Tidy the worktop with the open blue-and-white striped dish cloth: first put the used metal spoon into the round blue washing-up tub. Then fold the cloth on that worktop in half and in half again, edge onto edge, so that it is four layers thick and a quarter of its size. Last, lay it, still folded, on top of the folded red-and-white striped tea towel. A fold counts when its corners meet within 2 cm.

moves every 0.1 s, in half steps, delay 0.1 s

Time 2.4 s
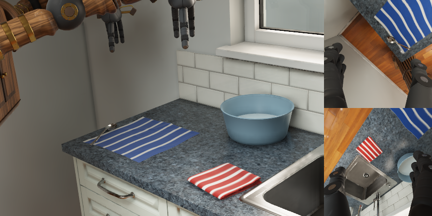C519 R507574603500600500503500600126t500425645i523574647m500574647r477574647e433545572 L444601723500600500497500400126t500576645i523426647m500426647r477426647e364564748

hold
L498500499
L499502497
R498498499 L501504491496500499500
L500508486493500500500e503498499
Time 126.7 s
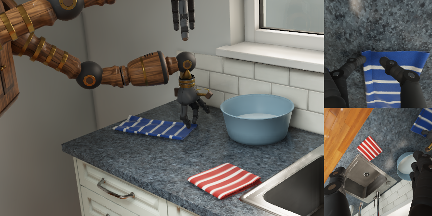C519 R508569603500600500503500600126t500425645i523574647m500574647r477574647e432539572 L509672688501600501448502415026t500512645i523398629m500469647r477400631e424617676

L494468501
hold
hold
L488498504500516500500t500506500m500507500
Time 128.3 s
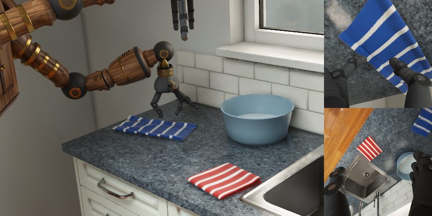C519 R507569603500600500503500600126t500425645i523574647m500574647r477574647e432539572 L490663694501600500403501477043t500531645i523398629m500470647r477400631e408629686

L476504508501534503500
L476504508500536500500
L476504508500536500500
L477504506499536502500
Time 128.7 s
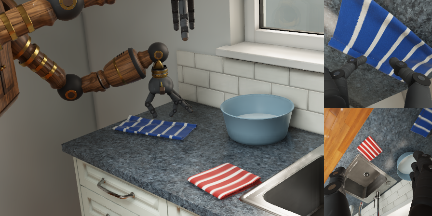C519 R508569602500600500503500600126t500425645i523574647m500574647r477574647e432539572 L485664695500600501400500504043t500531645i523398629m500470647r477400631e403631690

L478506504499536502500
L478508507500534500500
L478510507500534500500
L478516504501534503500
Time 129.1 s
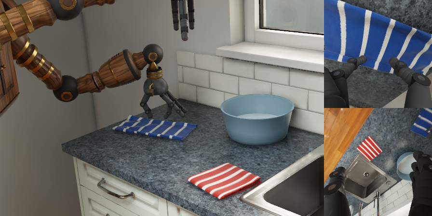C519 R508569602500600500503500600126t500425645i523574647m500574647r477574647e432539572 L480666697500600501405500531043t500531645i523398629m500470647r477400631e399633693

L481526504501530503500
L488532504500518500500
L496534502
L500522500
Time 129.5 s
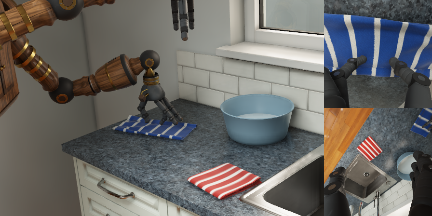C519 R507569603500600500503500600126t500425645i523574647m500574647r477574647e432539572 L476672698499600501412499548043t500531645i523398629m500470647r477400631e394635694

hold
hold
hold
hold
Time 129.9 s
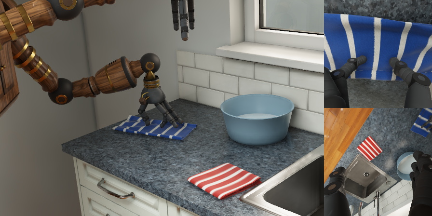C519 R508569602500600500503500600126t500425645i523574647m500574647r477574647e432539572 L476674698499600501412499548043t500531645i523398629m500470647r477400631e394635693

L497500501
L497504501
L497506501
L500508500
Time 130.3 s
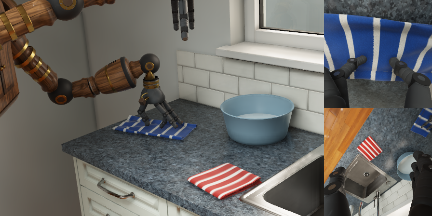C519 R508569603500600500503500600126t500425645i523574647m500574647r477574647e432539572 L476675698499600501412499548043t500531645i523398629m500470647r477400631e393635694

L500508500
L500508500
L498512499
L500500500
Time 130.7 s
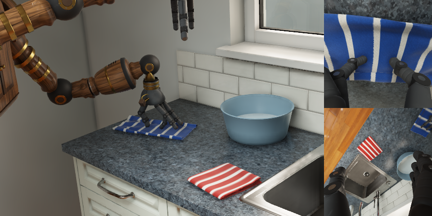C519 R507569602500600500503500600126t500425645i523574647m500574647r477574647e432539572 L476676698499600501412499548043t500532645i523398629m500471646r477400631e393635693

Lm500498501
hold
hold
L497500501
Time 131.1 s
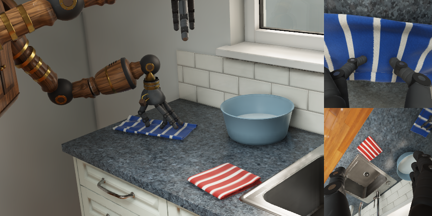C519 R508569603500600500503500600126t500425645i523574647m500574647r477574647e432539572 L476676698499600501412499548043t500532645i523398629m500471646r477400631e393635693

hold
L500502500
L500506500m500499501
hold
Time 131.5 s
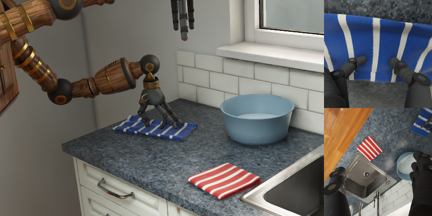C519 R507569602500600500503500600126t500425645i523574647m500574647r477574647e432539572 L476676698499600501412499548044t500532645i523398629m500470646r477400631e393635693

hold
hold
Lm500498501
hold
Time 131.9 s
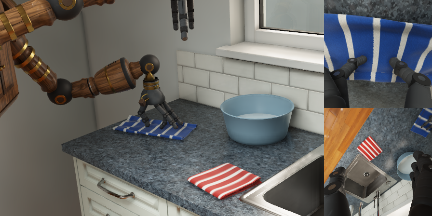C519 R507569602500600500503500600126t500425645i523574647m500574647r477574647e432539572 L476676698500600501412499548043t500532645i523398629m500471646r477400631e393635694

L497506501t500495500m500504500r500498498
L494506501m500505500
L493506503
L492508504t500495500m500504500
